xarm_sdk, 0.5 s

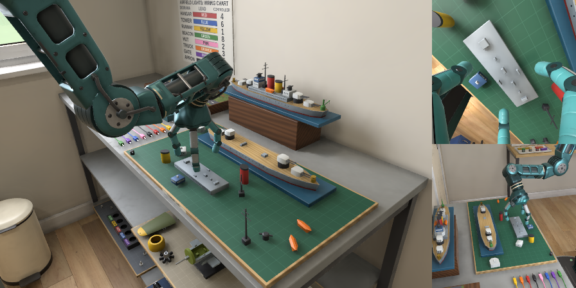R 423 125 79, 1 0 -100, 47 -88 0, 101, tips 0 -59 153, 51 29 153, -51 29 153. Base. Camera 57 -527 491, 49 74 -46, 82 -57 -5
arm.set_servo_cartesian([423.3, 125.3, 79.5, 179.8, -0.3, 27.8])
arm.set_gripper_position(580)
arm.move_thumb(0.0, -59.1, 152.7)
arm.move_index(50.6, 29.2, 152.7)
arm.move_middle(-50.8, 29.3, 152.9)
base.move(0.0, 0.0, 0.0)

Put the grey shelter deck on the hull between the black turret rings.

arm.set_servo_cartesian([413.3, 120.8, 56.5, 179.9, 0.2, 31.3])
arm.set_gripper_position(583)
arm.move_thumb(0.0, -58.9, 152.7)
arm.move_index(51.2, 29.3, 152.7)
arm.move_middle(-51.3, 29.4, 152.9)
